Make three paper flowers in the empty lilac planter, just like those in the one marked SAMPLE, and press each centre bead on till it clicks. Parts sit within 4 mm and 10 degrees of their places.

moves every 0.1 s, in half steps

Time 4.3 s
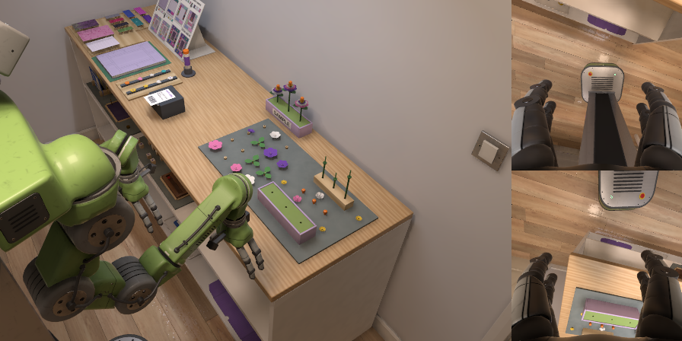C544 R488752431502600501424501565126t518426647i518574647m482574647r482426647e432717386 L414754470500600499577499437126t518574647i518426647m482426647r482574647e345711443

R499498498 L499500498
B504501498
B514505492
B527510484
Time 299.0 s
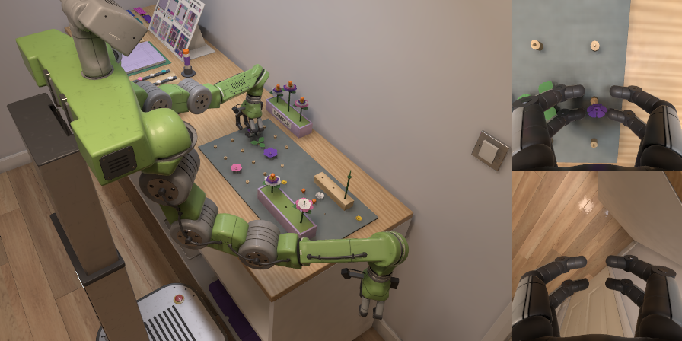C544 R578778410502600499521501598024t519480630i518520630m482520631r482480631e503729423 L492792611485598490445500584031t518524630i518477630m482477630r482522630e448715564

Lt500499501i500500501m500500501r500501501
Lt500498500i500502500m500502500r500498500
Lt500498500i500501501m500501501r500499501
Lt500495500i500504500m500504500r500496500
Li500505500m500505500r500496500
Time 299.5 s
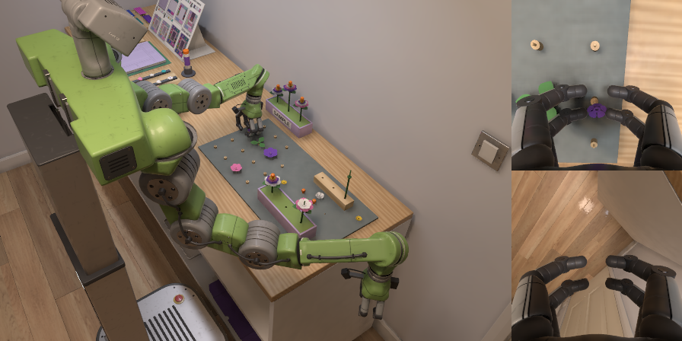C544 R578778410502600499521501598024t519480630i518520630m482520631r482480631e503729423 L492792611485598490445500584024t518520630i518480630m482480630r482520630e448715564

Lt500496500i500505500m500505500r500495500
Lt500497500i500504500m500499500r500500501
Lt500497500m500499500r500500499
Lt500501500m500503499r500497499
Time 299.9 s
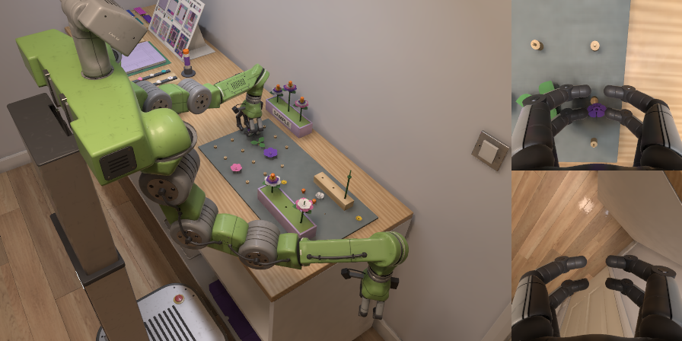C544 R578778410502600499521501598024t519480630i518520630m482520631r482480631e503729423 L492792611485598490445500584015t518516631i518485630m482480631r482520631e448715564

Lt500501499i500502499m500505499r500496498
hold
hold
hold
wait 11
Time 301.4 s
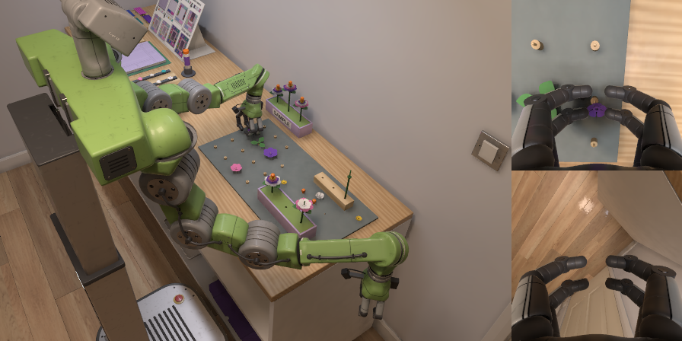C544 R578778410502600499521501598024t519480630i518520630m482520631r482480631e503729423 L492792611485598490445500584015t518517630i518486629m482481631r482520631e448715564

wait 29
L496498499
L497496498
L498494499
L498492499
L498490499
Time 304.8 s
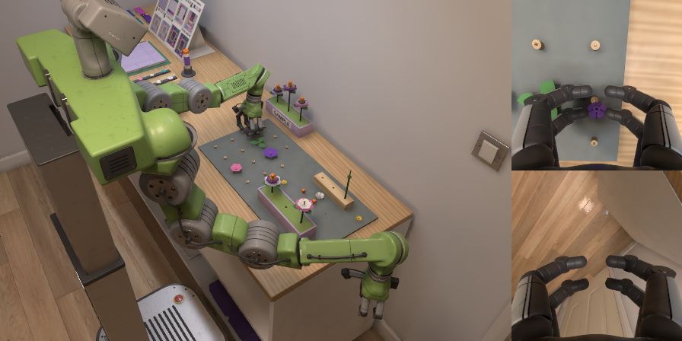C544 R578778410502600499521501598024t519480630i518520630m482520631r482480631e503729423 L493792611485598490445500584015t518517630i518486629m482482631r482519631e448715564

L498490499
hold
hold
hold
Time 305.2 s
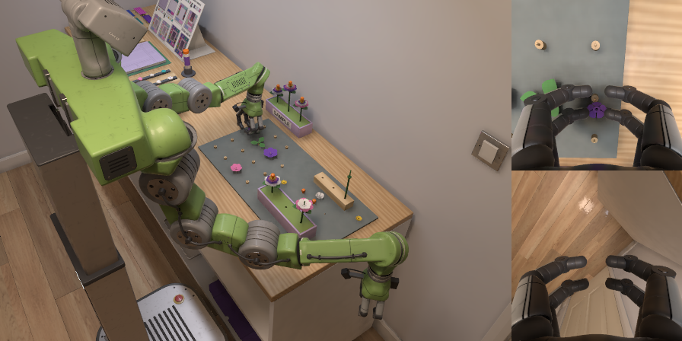C544 R578778410502600499521501598024t519480630i518520630m482520631r482480631e503729423 L493791611485598490445500584015t518517630i518486629m482482631r482519630e448714564

hold
Lt500499500i500501500m500504498r500495499
hold
Li500501500
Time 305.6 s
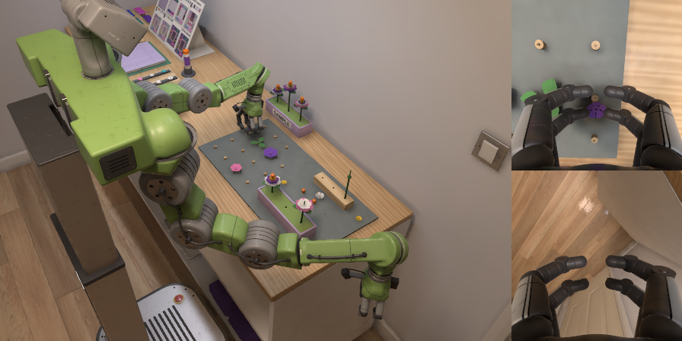C544 R578778410502600499521501598024t519480630i518520630m482520631r482480631e503729423 L493791611485598490445500584014t518516630i518487629m482482631r482518631e448714564

hold
hold
hold
hold
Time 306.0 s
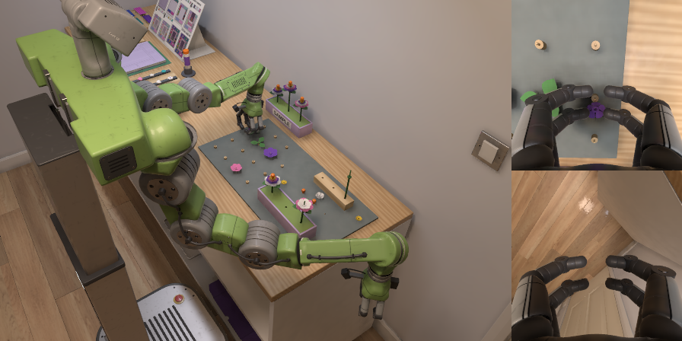C544 R578778410502600499521501598024t519480630i518520630m482520631r482480631e503729423 L493791611485598490445500584013t518516630i518487629m482482631r482517631e448714564

hold
hold
hold
hold
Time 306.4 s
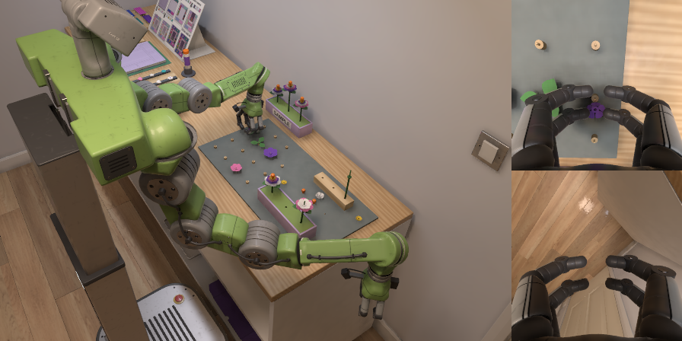C544 R578778410502600499521501598024t519480630i518520630m482520631r482480631e503729423 L493791611485598490445500584013t518516630i518487629m482483631r482517631e448714564

hold
L496492499
L496486499
L494474498
L495462496
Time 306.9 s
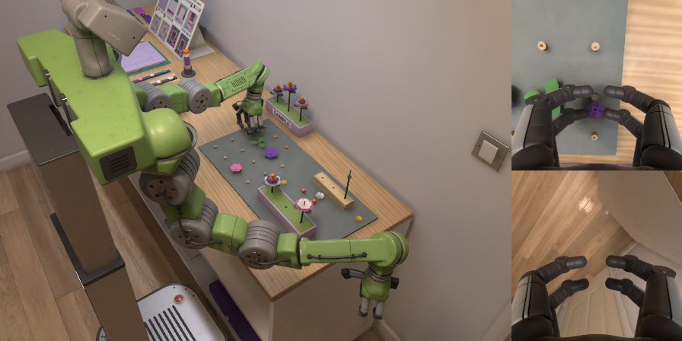C544 R578778410502600498521501598024t519480630i518520630m482520631r482480631e503729423 L493788611485598490445500584013t518516630i518487629m482483631r482517631e448715564

L500448483500502500500
L506440465500504500500
L512442442500510497500
L518446424500512497500
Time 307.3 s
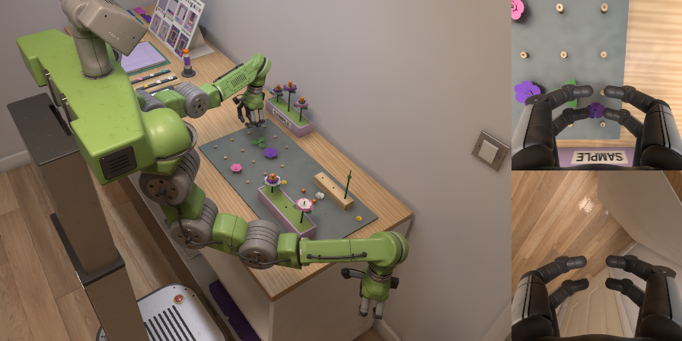C544 R578778410502600498521501598024t519480630i518520630m482520631r482480631e503729423 L494777605486599491448500585013t518516630i518487629m482483630r482517631e446716558

L518452414500514497500
L519452413500514497500
L521452414500514497500
L524454413500514497500
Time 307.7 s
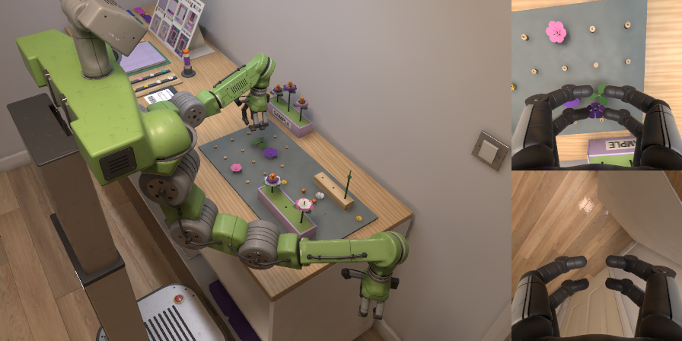C544 R578778410502600499521501598024t519480630i518520630m482520631r482480631e503729423 L499767588488599494456500590013t518516630i518487629m482483630r482517631e445717547

L524458413500516497500
L523460410500516497500t500499500i500501500m500504499r500496499
L524468406501514498500
L523474403501514498500t500499500i500501500r500496498
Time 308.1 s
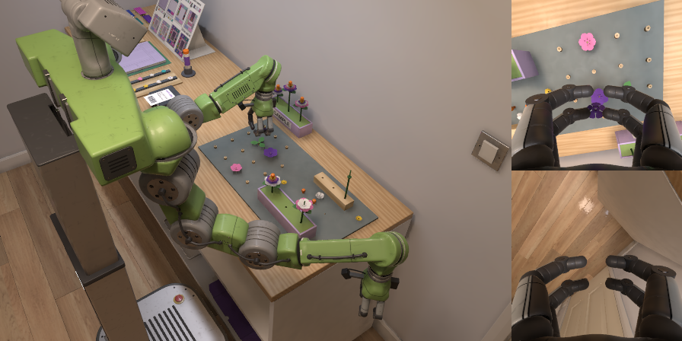C544 R578778410502600498521501598024t519480630i518520630m482520631r482480631e503729423 L505759570490599496466500594012t518516630i518488629m482484630r482516631e444714537

L525480402500514497500t500499501i500497501m500501500r500499500
L525480402500514497500
L522482402500514497500m500502500r500498500
L520482401501514496500r500498499
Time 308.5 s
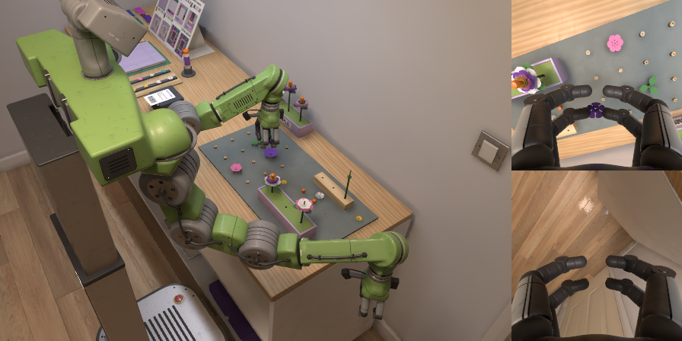C544 R578778410502600499521501598024t519480630i518520630m482520631r482480631e503729423 L510755549492600498476500597013t518515631i518486630m482484631r482516631e444713528

L522482402501514496500
L523482403502516497500m500503499
L525484404501516498500r500498499
L525484404500514497500r500497499
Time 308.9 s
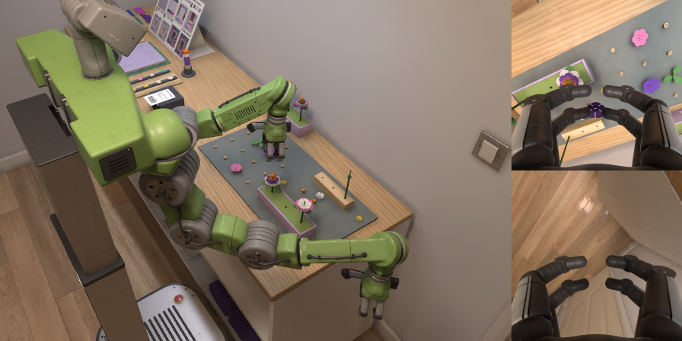C544 R578778410502600498521501598024t519480630i518520630m482520631r482480631e503729423 L515752529494600501487498599014t518515631i518485630m482484631r482516631e446712519

L526486403501514496500
L529488402501514496500
L533490403502514497500m500503498
L537492405502514497500
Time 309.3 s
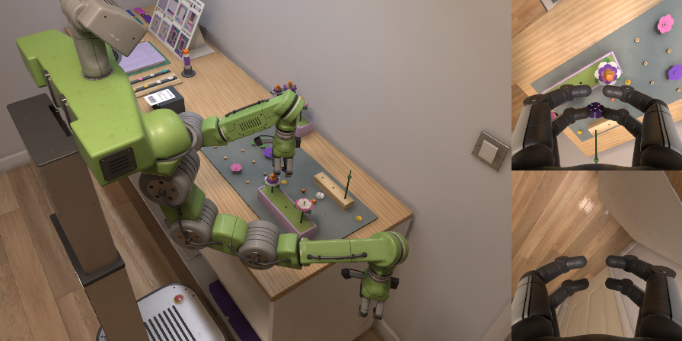C544 R578778410502600498521501598024t519480630i518520630m482520631r482480631e503729423 L522750509496600503496497600014t518515631i518485630m482484631r482516631e451710510

L537496408501512496500
L537496411501510496500m500504498
L536496417r500497499
L530500428m500504497r500497498
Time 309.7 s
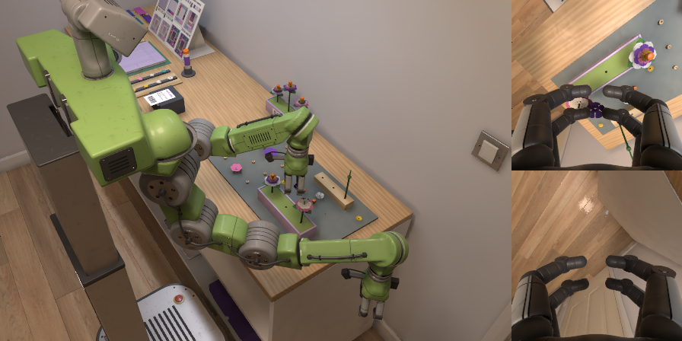C544 R578778410502600498521501598024t519480630i518520630m482520631r482480631e503729423 L531749490497600505503495600014t518515631i518485630m482484631r482516631e460709501

L518514451
L508524476
L499522494
L499510502
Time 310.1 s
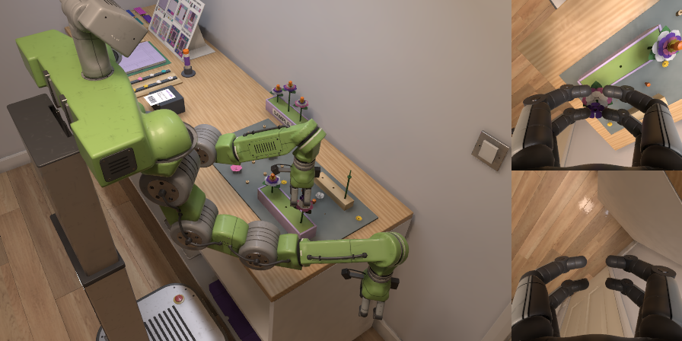C544 R578778410502600499521501598024t519480630i518520630m482520631r482480631e503729423 L534753483498600505503495600014t518515631i518485630m482484631r482516630e463711497

L498504503r500496499
L496502502m500505498
hold
Lm500505497e493452502
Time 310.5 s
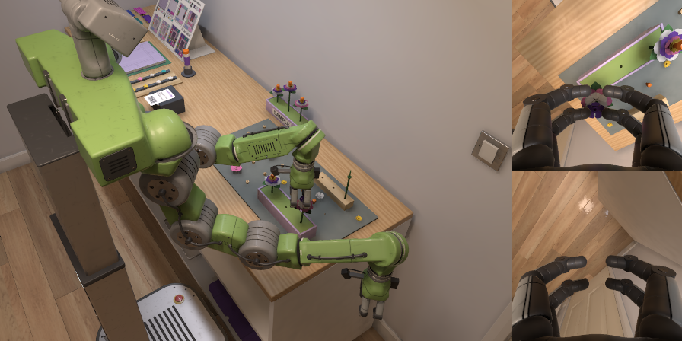C544 R578778410502600499521501598024t519480630i518520630m482520631r482480631e503729423 L534754484498600504503496600014t518515631i518485630m482484631r482515631e462712497

Lr500496498
hold
Lm500506497
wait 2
L497498500
hold
L498500503m500506496
L498502503500498500500
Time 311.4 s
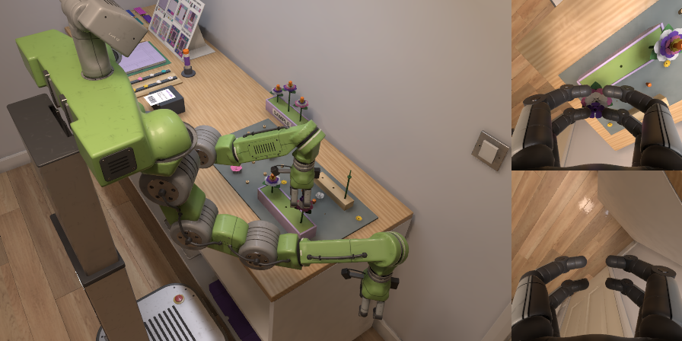C544 R578778410502600499521501598024t519480630i518520630m482520631r482480631e503729423 L534754484498600504503496600014t518515631i518485630m482484631r482515631e462712497

hold
Lm500507496r500495498
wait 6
L496498502
L495498504
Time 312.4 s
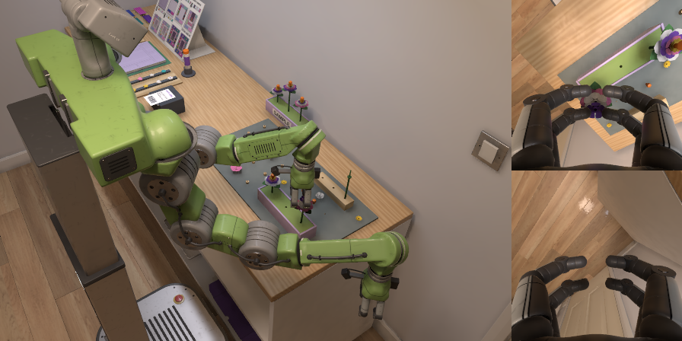C544 R578778410502600499521501598024t519480630i518520630m482520631r482480631e503729423 L534755484498600504502496600014t518515631i518485630m482484631r482516631e463713497

hold
Lm500508496
L497498500
hold
Lr500494497
L496500502
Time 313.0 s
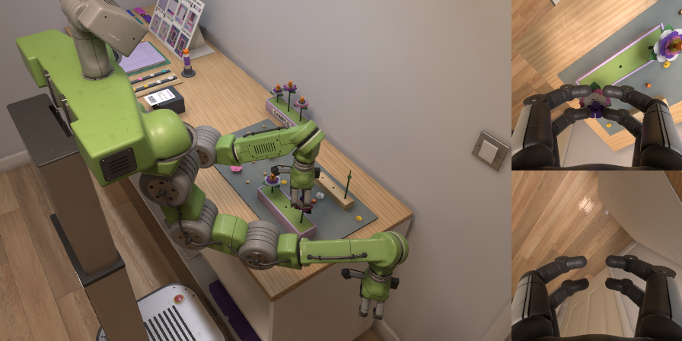C544 R578778410502600499521501598024t519480630i518520630m482520631r482480631e503729423 L534755484498600504502496600014t518515631i518485630m482485631r482516631e463713498

L496502502m500508495
L496504502
L496502502
L496502502
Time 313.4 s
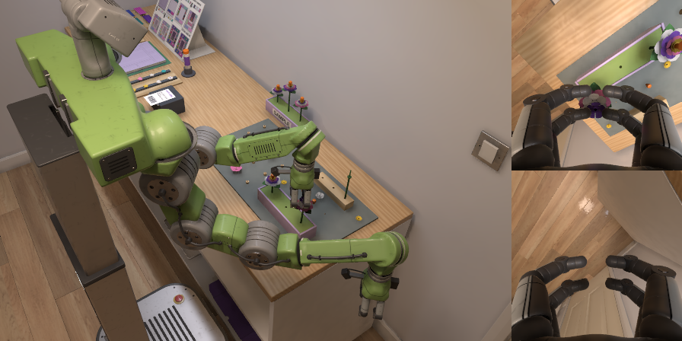C544 R578778410502600499521501598024t519480630i518520630m482520631r482480631e503729423 L534756485498600504502496600014t518515631i518485630m482485631r482516631e462713498

hold
hold
Lr500493497
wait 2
L497500500
L497504500
L498506499
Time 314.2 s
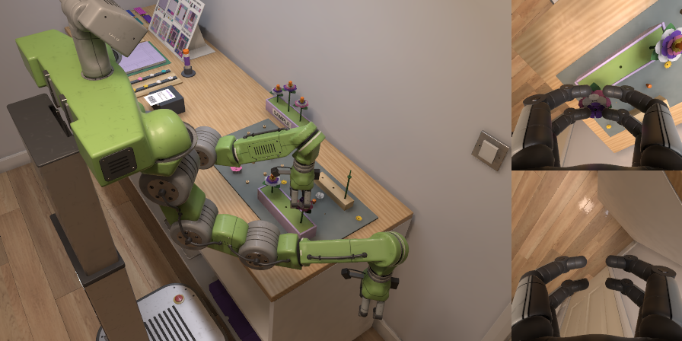C544 R578778410502600499521501598024t519480630i518520630m482520631r482480631e503729423 L534756485498600504502496600014t518515631i518485630m482485631r482516631e462714498

L497508498
L496508499
L494508501t500503500i500497501m500506495r500496497
L496504502t500509500i500491500m500499495r500502497
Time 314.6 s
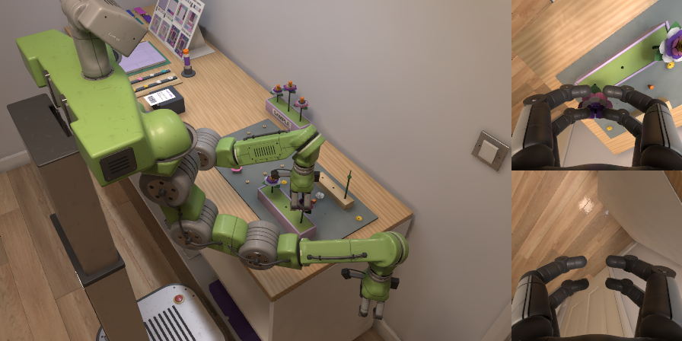C544 R578778410502600499521501598024t519480630i518520630m482520631r482480631e503729423 L534758484498600504502496600015t518515631i518485630m482485631r482516631e462715498

Lt500510500i500490500m500496495r500506497
Lm500494497r500508499
Lm500493500r500508500
Lm500494503r500505502
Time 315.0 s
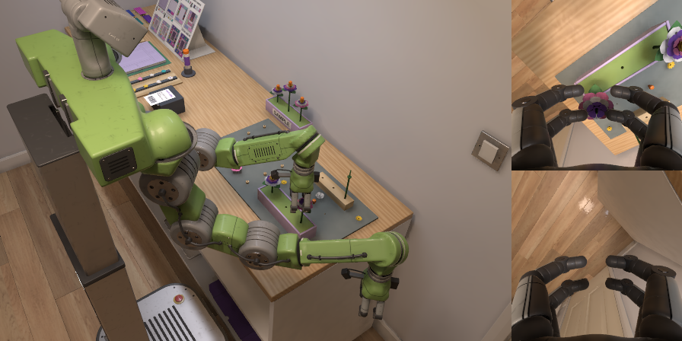C544 R578778410502600499521501598024t519480630i518520630m482520631r482480631e503729423 L534759484498600504502496600034t518525631i518475630m482479627r482523628e462715498

Lm500496504
Lm500497503r500501502
hold
hold
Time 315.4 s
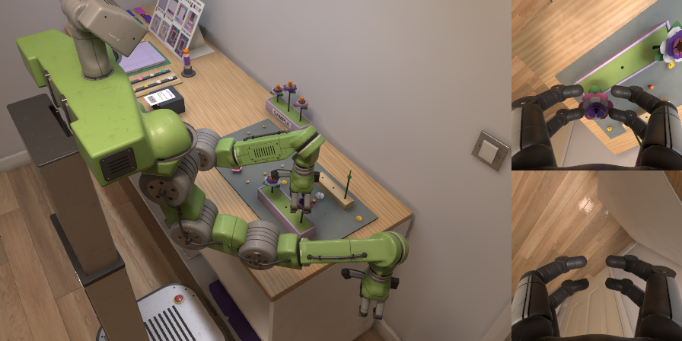C544 R578778410502600499521501598024t519480630i518520630m482520631r482480631e503729423 L534759484498600504502496600035t518525631i518475630m482475630r482526630e462715498

R501494513 L497490500
R506492529501502498500r500499500 L497484500
R512488548 L497474500
R516486563501502498500e511498513 L496470502e503470500
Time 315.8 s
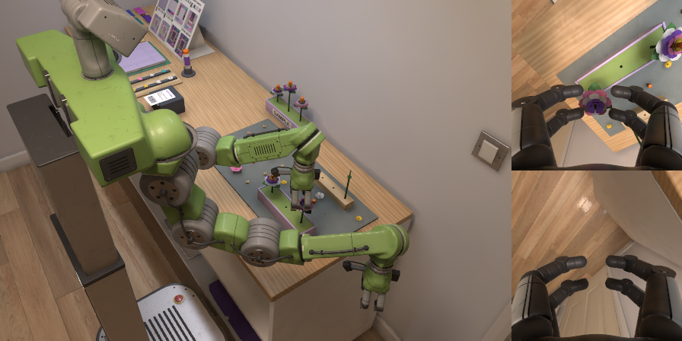C544 R580777417502600499522500598024t519480630i518520630m482520631r482480631e504729425 L534755484498600504502496600035t518525631i518475630m482474630r482525631e463714498

R520484574500502500500 L496464502
R523482581500504500500t500499501i500501501m500501500 L497462508500502500500
R525480585 L500470530498510499500
R525476585501504498500i500501500 L506478556497522500500t500499500
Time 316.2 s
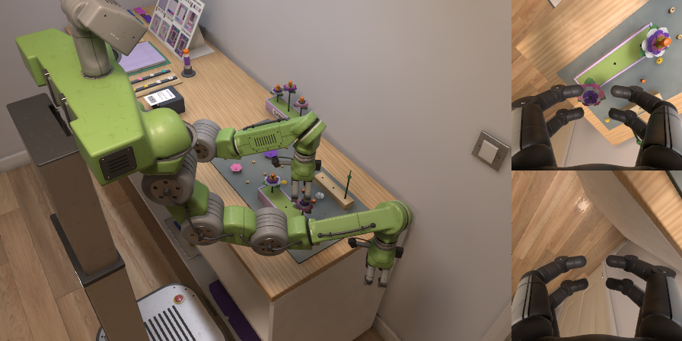C544 R585773434502600499524501597025t519479631i518520631m482520631r482480631e509726432 L535749488499600504507496600035t518525631i518475630m482474630r482525631e463708499

R525478585 L507490579497528500500i500501500m500501500r500499500
R525482585501502498500 L509496590497528500500t500497500i500503500m500503500r500497500
R521488587501502498500 L509500596498528499500t500498499i500503499m500502499r500497499
R516492586502504497500 L511500594498528499500t500498499i500504499m500503499r500496499
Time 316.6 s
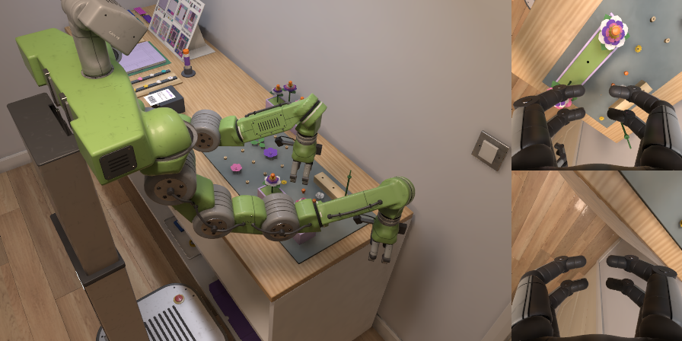C544 R591771452502600499526500597025t519479631i518521630m482521631r482480631e515722440 L538748506499600502527498596030t518523630i518477630m482477630r482523630e463706508

R508498587 L509504593498528499500t500501500i500501500m500500501r500499500
R505504588501504498500m500501500r500499500e508496523 L507510589498528499500t500499499i500503499m500503499r500497499e503474544
R503506588e515484543 L504532577500530497500t500499501i500501501m500501501r500499501
R501506590501502498500 L501556563498528496500t500499500i500501500m500501500r500499500
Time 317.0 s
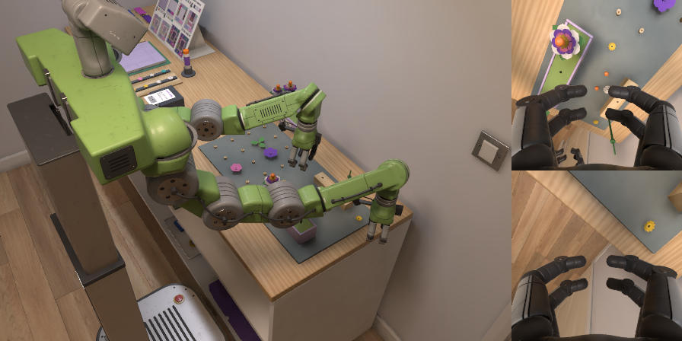C544 R592772470503600499528500596026t519479631i518521630m482521631r482479631e518719448 L540753523500600501547499588027t518522630i518479630m482478630r482521630e464703516

R501506590502502497500 L499578546t500498499i500504499m500504499r500496499
R500510589502504497500 L500584534501506498500t500499500i500501500m500501500r500499500
R499516586 L498590520t500498500i500503499m500503499r500497499
R497528579501502498500t500499500i500501501 L498590513t500499501i500498501m500500501r500501501
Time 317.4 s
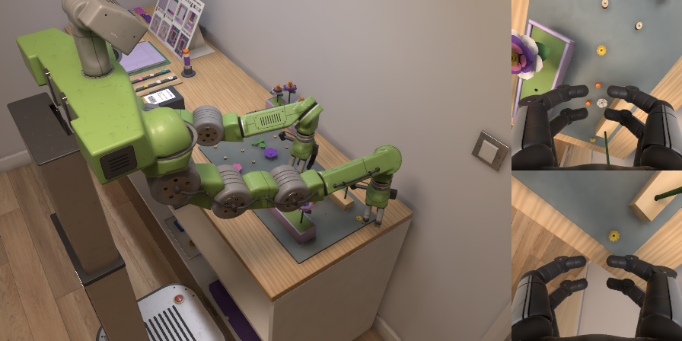C544 R593775488504600500530499595026t519479631i518521630m482521631r482479631e521714458 L540771530500600500552500586023t518520630i518482629m482481630r482518629e463711520

R492544559501504498500 L495586506
R487554538i500501500 L495578504i500498501m500499501
R486552519502502497500 L496562499
R489538509502502497500 L497544498
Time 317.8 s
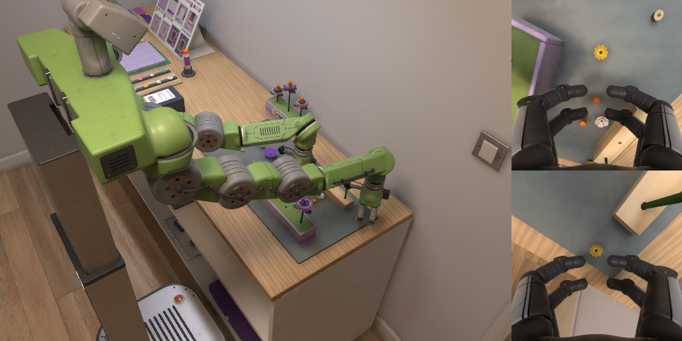C544 R592785496504600500532499595027t519478631i518522631m482521631r482479631e522711463 L540785531500600501551499586024t518520631i518480630m482480630r482519630e463718521

R492524501 L497526498
R496510499 L497514500
R497504498
R497500498 L496500502
